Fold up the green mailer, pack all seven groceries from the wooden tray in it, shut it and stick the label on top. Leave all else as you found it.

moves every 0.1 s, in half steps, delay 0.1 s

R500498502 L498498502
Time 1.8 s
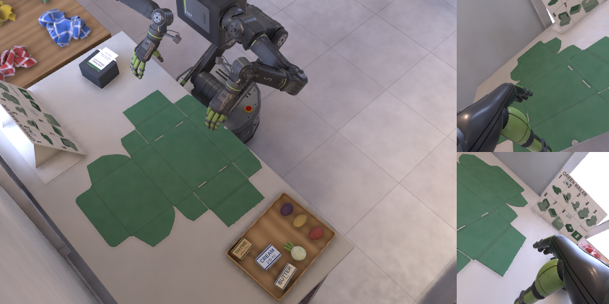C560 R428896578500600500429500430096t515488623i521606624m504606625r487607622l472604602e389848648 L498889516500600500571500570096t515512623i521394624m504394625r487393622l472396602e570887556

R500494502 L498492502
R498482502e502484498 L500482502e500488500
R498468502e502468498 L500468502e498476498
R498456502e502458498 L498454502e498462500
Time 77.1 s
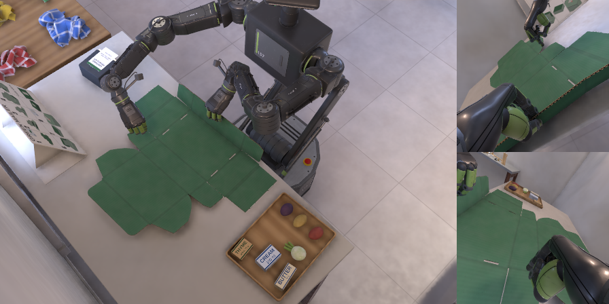C560 R425911514520598494552484416000t521544580i518548625m506544574r490540566l478539559e443861595 L492912531495600495573507567000t516468624i521455624m506455623r488456621l473451610e538842482

L512460498t500501499i501494502m500497500r500497500l500497500
L517452489t500498499i500498500m500499500r500499500l500499500
L519452477t500505500i501489501m500489501r500489500l500492500
L520458471t499519500i500472499m499474502r499473501l500475500
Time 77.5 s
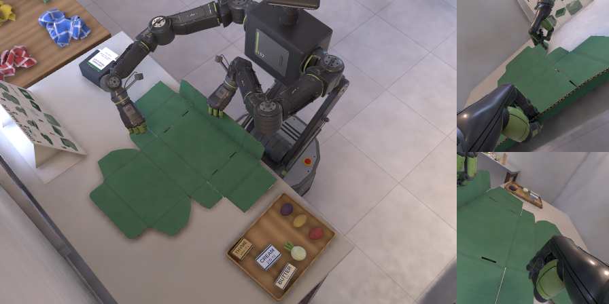C560 R425911514520598494552484416000t521544580i518548625m506544574r490540566l478539559e443861595 L495904531495600495573507568002t516470623i521453625m505452623r488454621l473449610e540838480

L513476480t499533500i500457498m499469502r499465502l501470501
Lt500533501i499461501m499461502r500463502l499463497
L502498500t500521500i500472500r500476501l500476496
Lt500506500i500488501m500481500r500483499l500486496
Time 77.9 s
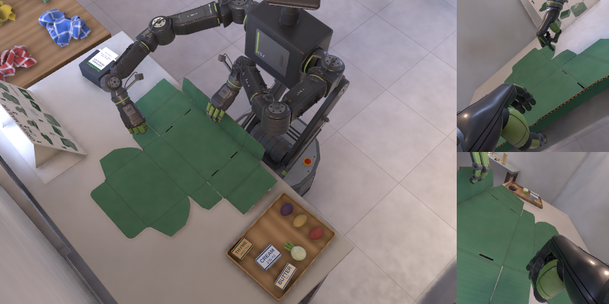C560 R425911514520598494552484416000t521544580i518548625m506544574r490540566l478539559e443861595 L497899527495600496573507567066t515499625i521414625m504420626r487419623l473418611e545835476

Li500495500m500493499r500491498l500493497
Li500499500m500497499
Lr500497499
L504498499
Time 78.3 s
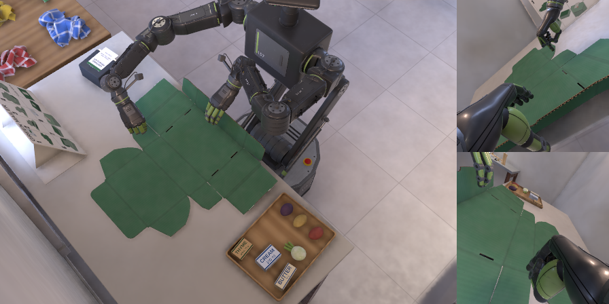C560 R425911514520598494552484416000t521544580i518548625m506544574r490540566l478539559e443861595 L497899527495600495573507568088t515505625i521401626m504402626r488402622l472402606e545835476

hold
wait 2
B501500500
B503500500
L502498500 B506500500
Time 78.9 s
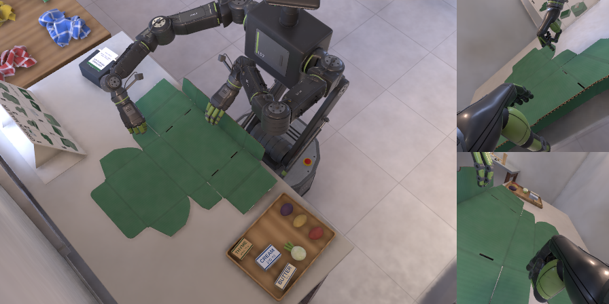C560 R425910514520598494552484416000t521544580i518548625m506544574r490540566l478539559e443861595 L497899527495600495573507568088t515505625i521402625m504402625r488401621l472402606e545835476

R502498500 B508500500
B507500500
hold
hold
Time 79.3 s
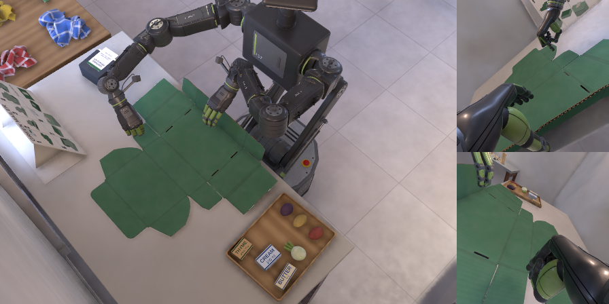C560 R423911511520598494552484416000t521544580i518548625m506544574r490540566l478539559e441861593 L494899524495600496573506568088t515505625i521402625m504402625r488401621l472402606e543835474

B500500500
B501500500
B502500500
B503500500
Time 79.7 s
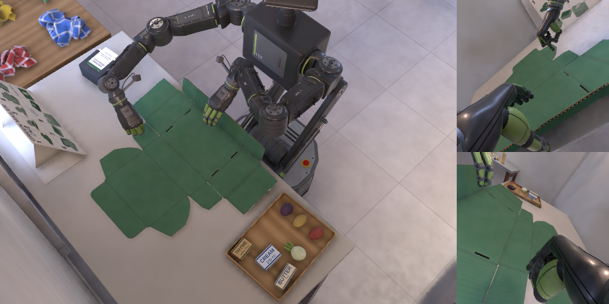C560 R423910512520598494552484416000t521544580i518548625m506544574r490540566l478539559e441861593 L495898525495600495573507567088t515505625i521402625m504402625r488401621l472402606e542835474

B503500500
B504500500
B504500500
B504500500
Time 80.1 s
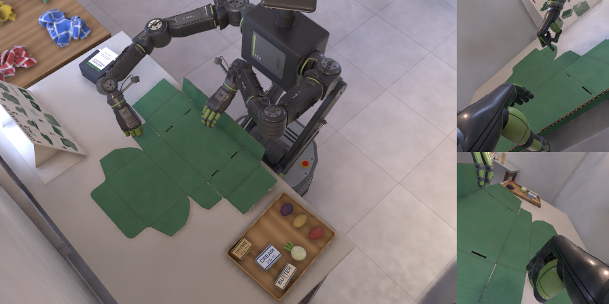C560 R422910510520598494552484416000t521544580i518548625m506544574r490540566l478539559e440861592 L494899523495600495573507568088t515505625i521402625m504402625r488401621l472402606e542835473

B505500500
B505500500
B505500500
B505500500
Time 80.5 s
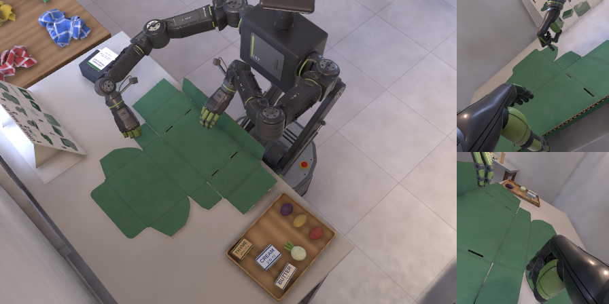C560 R420911509520598494552484416000t521544580i518548625m506544574r490540566l478539559e438861591 L492899522495600495573507568088t515505625i521402625m504402625r488401621l472402606e540835472

B505500500
B505500500
B506500500
B505500500
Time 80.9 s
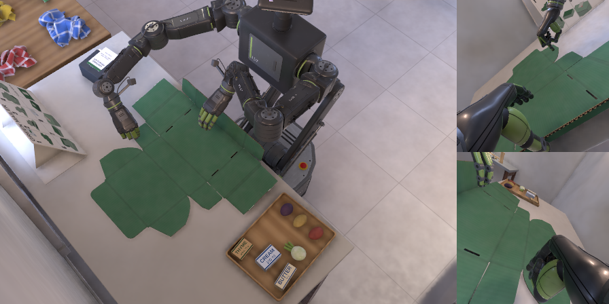C560 R419910508520598494552484416000t521544580i518548625m506544574r490540566l478539559e437861589 L491899520495600495573507568088t515505625i521402625m504402625r488401621l472402606e539835470

B505500500
B504500500
Lt500499500 B504500500
B504500500
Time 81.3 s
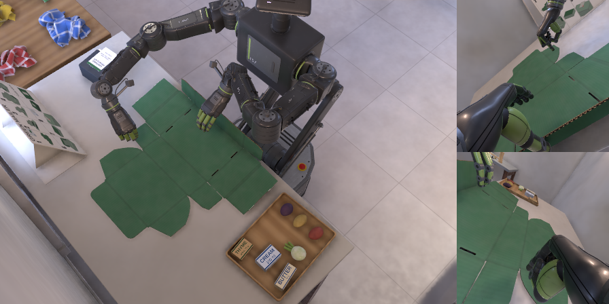C560 R417911506520598494552484416000t521544580i518548625m506544574r490540566l478539559e435861588 L489899519495600495573507568088t515505625i521402625m504402625r488401621l472402606e537835469

Lt500499499 B503500500
B503500500
hold
Lt500499500 B501500500
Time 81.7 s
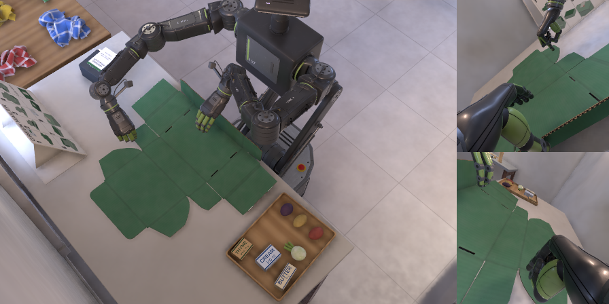C560 R416910505520598494552484416000t521544580i518548625m506544574r490540566l478539559e434861587 L488899518495600495573507568088t515505624i521402625m504402625r488401621l472402606e536835468

hold
Lt500499501
hold
hold
hold
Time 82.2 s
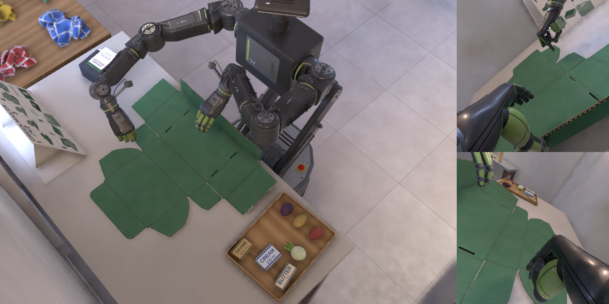C560 R416910505520598494552484416000t521544580i518548625m506544574r490540566l478539559e434861587 L488899518495600495573507568088t515505624i521402625m504402625r488401621l472402606e536835468

hold
Rt504504502i499507502m500500502
Rt516516508i498538504m499503521r500499510l500499503
Rt528531508i502570493m497538549r498514539l499501519
Rt531541501i509582473m498592538r494560552l490528543 Lt500498501
Rt522543488i510561468m499601509r493602522l482571533
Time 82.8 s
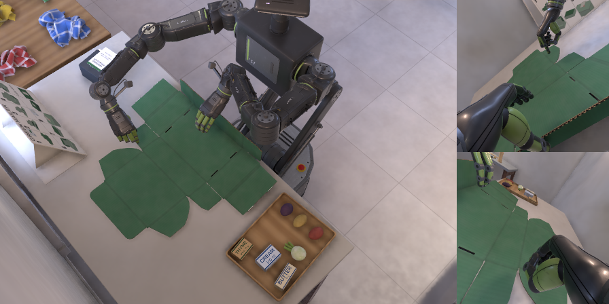C560 R416911505520598494552484416000t535558589i516582629m505547598r490539580l478538564e434861587 L488899518495600495573507568088t515505624i521402625m504402625r488401621l472402606e536835468

Rt507534482i508534473r494592492l482580507
Rt500518486i504512488m501525484l487557484
Rt496507495m501510490r500514489l499519488
Rt497501501i501503497m500506493r500503497l501507493 Lt500499500
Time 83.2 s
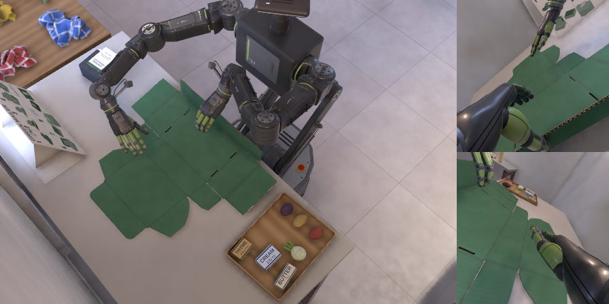C560 R416911505520598494552484416026t558603574i526641600m504647608r482641601l459616592e434861587 L488899518495600495573507568087t515504625i521402625m504402625r488401621l472402606e536835468

R497498505498504500500i500503496m500505495r500501499 L502482498
R489500510498506502500t499500500i500503496 L499462496
R482502513496510503500t501500499 L501450484500508500500t500500499
R478502514494514503500t500500499i500500499 L509450464500518500500
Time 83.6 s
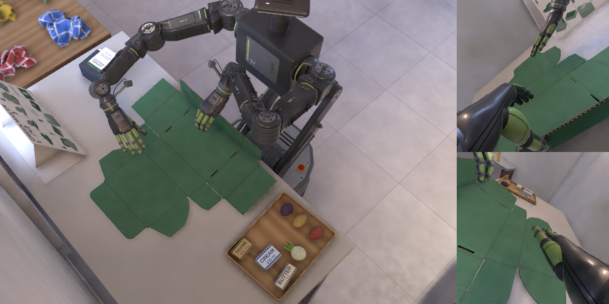C560 R415911506519598493551484415030t555604575i527644597m504654602r482644598l460622585e434861588 L488895517495600495573507568087t515504625i521402625m504402625r488401621l472402606e537833467

R476502516495516505500i500499501 L518466449500524500500t500501500
R476502516495516505500 L525482441500528502500
R474504518494516503500 L527494441500530502500t500501500e603508450
R473506518492516503500 L526498443500532500500
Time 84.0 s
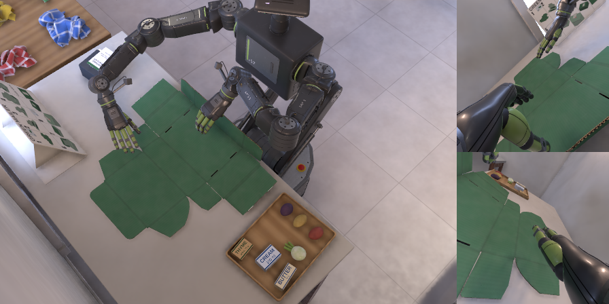C560 R409912509516598487541482411030t555604574i527643597m504654602r482645597l460622585e433862595 L490888508494600496584507554088t515505625i521402625m504402625r488401621l472402606e553830457

R473504518493516505500 L526498443500532500500
R473504518495516505500 L530502443500532500500
R472504516494516503500 L542510443500530502500
R472502516494516503500 L552520443500530502500
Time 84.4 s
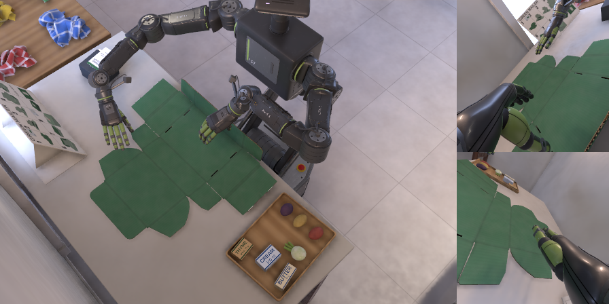C560 R402913512511598481531478407029t555604574i527643597m504654602r482645597l460622585e432864601 L496888495494600498594507533088t515505624i521402625m504402625r488401621l472402606e577834450

R474502516495516505500 L558526444500530500500e622528501
R474504518495516505500e499500522 L561528448500528500500e615524512
R474504518492516503500e501500520 L563530450500528500500e608526520
R474502516492516503500e501502520 L565532447500528498500
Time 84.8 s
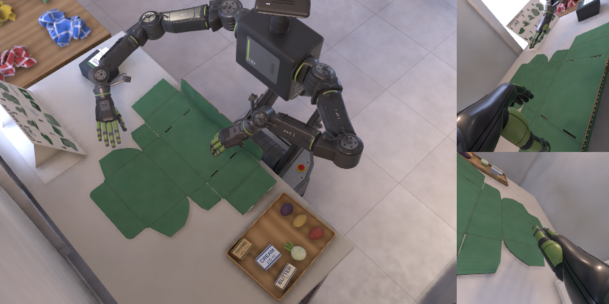C560 R396915516506597476520475405029t555604574i527643597m504654602r482645597l460622585e432864607 L508893483493600500599507512088t515505624i521402625m504402625r488401621l472402606e603840450

R472510516495514505500 L562534444500528500500
R470520517497514505500 L562532446500530500500
R472524516496510503500 L562530446498530500500
R476534514 L560530444498530500500
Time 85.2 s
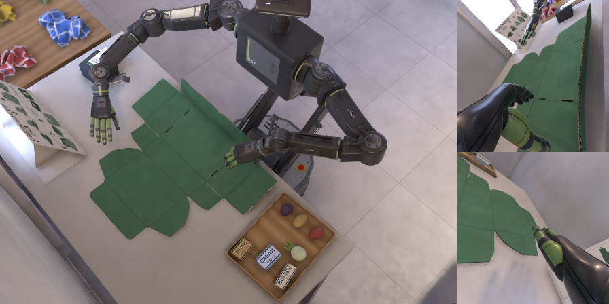C560 R389917519500596471510471405029t555604574i527643597m504654602r482645597l460623585e433866610 L521901472493600502599507491088t515505624i521402625m504402625r488401621l472402606e623846456

R479540511498502500500 L551544454500524500500
R481542509 L539558466500518500500
R483544509 L524556482498512498500
R485544508 L507544495
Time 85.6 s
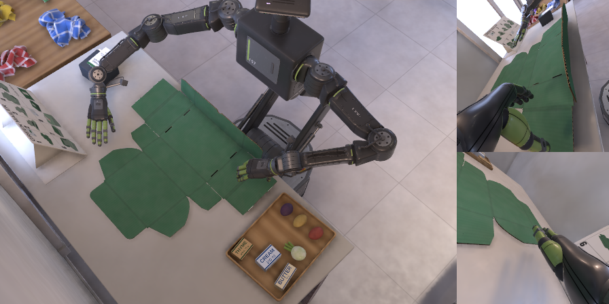C560 R384926521499595470508470405029t555604574i527643597m504654602r482645597l460623585e434871607 L532911462493600503596508474088t515505624i521402625m504402625r488401621l472402606e631849461

R489536508 L500532500
R497526507 L500526502
R501512504 L502524502e491498495
R500504502 L502524502e491498493
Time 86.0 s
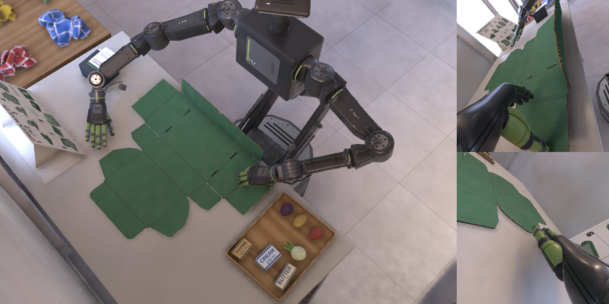C560 R382934522499595470508470405029t555604574i527643597m504654602r482645597l460623585e435875601 L533919461494600502595507471088t515505624i521402625m504402625r488401621l472402606e630851460

L500524500
L500524500
L500524502
L500524502
